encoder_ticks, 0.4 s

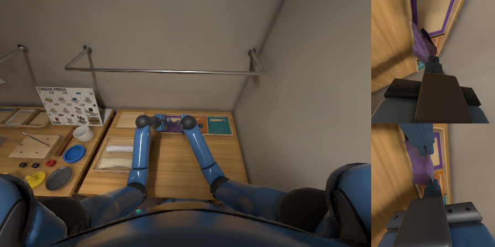R joints -26 14 103 -9 -80 -66, 595 3 176, 61 13 -78, 79 -4 61, 3. L joints -3 10 106 -153 80 -95, 598 89 179, 52 -48 -71, 79 -4 61, 3. Torso joints 715. Base. Camera 104 -2 832, 59 -2 -80, -3 -100 0
1747,2211,3222,1947,1136,1302,3,2016,2166,3255,310,2959,965,3,715,0,0,2048

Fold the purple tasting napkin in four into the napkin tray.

1753,2293,3079,1925,1235,1313,1,2049,2248,3118,347,2888,881,4,715,0,0,2048
